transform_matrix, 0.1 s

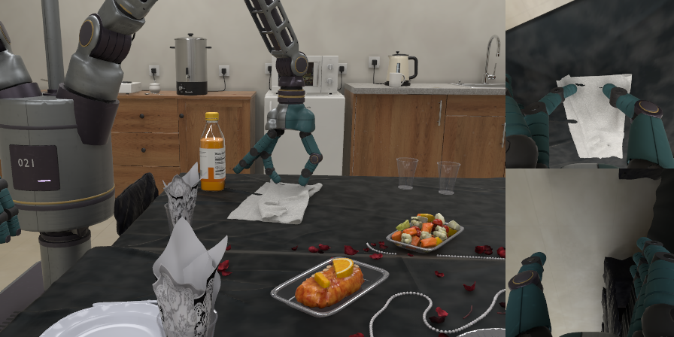R 742 126 48, 0 0 -100, 0 100 0, 202, tips 0 -119 232, 37 116 235, 0 116 235, -37 116 235. L 47 777 -7, 0 0 -100, 31 95 0, 59, tips 0 45 232, 37 -164 206, 0 -42 234, -37 -164 207. Camera 1581 775 364, -97 -7 -22, -8 100 0
right matrix: -1.000 0.000 -0.002 0.742 0.000 1.000 -0.002 0.126 0.002 -0.002 -1.000 0.048; gripper: 0.202; thumb: 0.000 -0.119 0.232; index: 0.037 0.116 0.235; middle: 0.000 0.116 0.235; ring: -0.037 0.116 0.235
left matrix: -0.950 0.312 0.004 0.047 0.312 0.950 -0.003 0.777 -0.004 -0.001 -1.000 -0.007; gripper: 0.059; thumb: 0.000 0.045 0.232; index: 0.037 -0.164 0.206; middle: 0.000 -0.042 0.234; ring: -0.037 -0.164 0.207

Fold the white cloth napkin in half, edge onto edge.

right matrix: -1.000 -0.001 -0.001 0.742 -0.001 1.000 -0.001 0.125 0.001 -0.001 -1.000 0.049
left matrix: -0.950 0.312 0.004 0.046 0.312 0.950 0.001 0.776 -0.004 0.002 -1.000 -0.012; gripper: 0.060; thumb: 0.000 0.046 0.232; middle: 0.000 -0.043 0.234; ring: -0.037 -0.164 0.206
